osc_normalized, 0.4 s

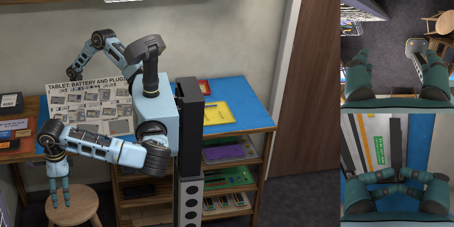R 367 -564 886, -9 1 -100, -1 100 2, 8, tips 19 -12 109, 19 12 110, -19 6 107, -19 -5 107. L 388 409 1238, 0 0 -100, 0 -100 0, 112, tips 19 66 131, 19 -66 131, -19 -66 131, -19 66 131. Base. Camera 207 1409 2227, -13 -80 -59, -99 16 1

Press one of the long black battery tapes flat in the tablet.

[-0.031, 0.003, 0.056, -0.008, -0.033, 0.000, 1.00, 0.000, 0.000, 0.000, 0.000, 0.000, 0.000, 0.000, 0.000, 0.000, 0.000, 0.000, 0.000, 0.000, 0.000, 0.000, 0.000, 0.000, 0.000, -1.00, 0.000, 0.000, 0.000, 0.000, 0.000, 0.000, 0.000, 0.000, 0.000, 0.000, 0.000, 0.000, 0.000, 0.000, 0.000]
